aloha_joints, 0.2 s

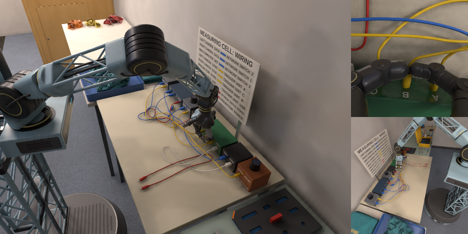R joints 26 64 42 94 -55 47 -65, 767 31 42, -2 0 -100, -29 96 0, 0, tips 0 -13 158, 30 120 161, 0 10 161, -30 123 159. Torso joints 607. Base. Camera 413 -843 909, 19 76 -62, 97 -23 1
[0.449, 1.108, 0.732, 1.634, -0.967, 0.821, -1.139, 0.00, 0.000, -0.013, 0.158, 0.030, 0.120, 0.161, 0.000, 0.010, 0.161, -0.030, 0.123, 0.159, 0.607, 0.000, 0.000, 0.000]

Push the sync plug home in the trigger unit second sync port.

[0.450, 1.104, 0.730, 1.644, -0.969, 0.815, -1.134, 0.00, 0.000, -0.001, 0.150, 0.030, 0.114, 0.166, 0.000, -0.012, 0.147, -0.030, 0.115, 0.165, 0.607, 0.000, 0.000, 0.000]
